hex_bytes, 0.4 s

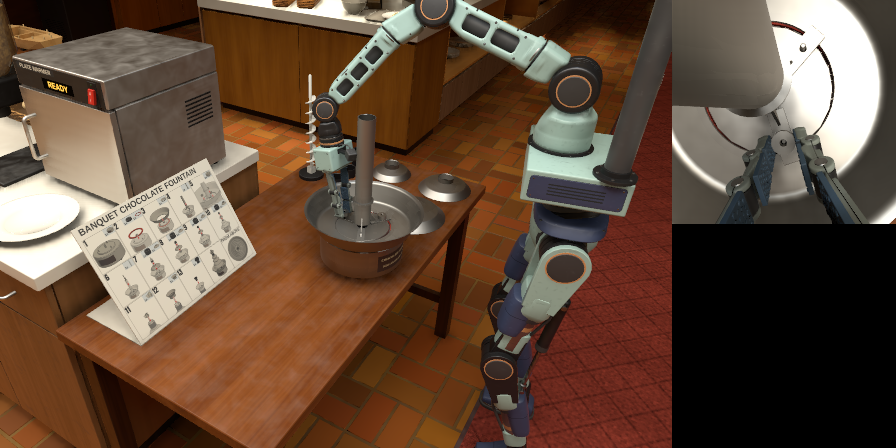R 29 782 1290, 17 97 -15, -64 -1 -77, 24. Base. Camera 923, 1 54 84, 100 -1 0

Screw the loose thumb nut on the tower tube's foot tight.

8097D48046A0806DDDE29800800800
